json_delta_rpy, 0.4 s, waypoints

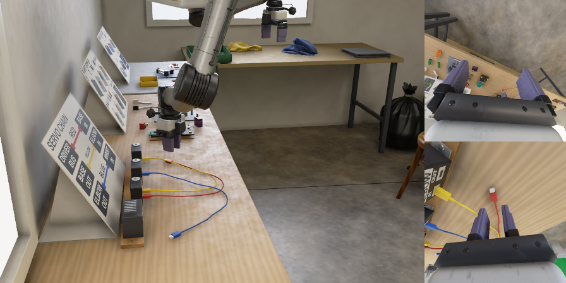R -68 -4 884, 0 0 -100, 86 52 0, 27. L 458 189 1182, 0 0 -100, 0 -100 0, 94. Base. Camera -618 -1353 1475, 43 82 -37, 89 -46 0

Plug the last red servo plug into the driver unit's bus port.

{"right": {"position": {"x": -0.3, "y": -3.3, "z": -44.2}}, "left": {"position": {"x": 0.0, "y": 0.1, "z": 0.0}}, "base": {"forward": -0.1, "left": 0.0, "turn_left": 0.0}}
